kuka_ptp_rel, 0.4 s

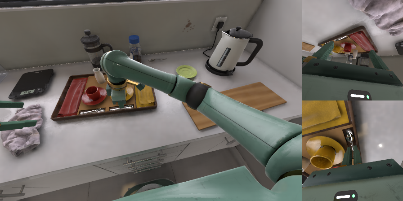R joints 73 1 -64 84 106 -129 31, 484 56 45, 1 12 -99, -100 6 0, 7. L joints 101 95 -93 119 126 -62 -17, 446 366 131, 42 -49 -77, 76 65 0, 109. Torso joints 275. Base. Head -12 52. Camera 166 -15 453, 60 -13 -79, -21 -98 0

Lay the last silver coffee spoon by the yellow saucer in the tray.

R: PTP_REL {A1 5.60, A2 4.64, A3 -0.11, A4 6.02, A5 10.53, A6 -4.05, A7 7.13}
R: GRIP(8.5)
L: PTP_REL {A1 -0.05, A2 -0.05, A3 -0.05, A4 -0.01, A5 -0.08, A6 0.08, A7 -0.01}
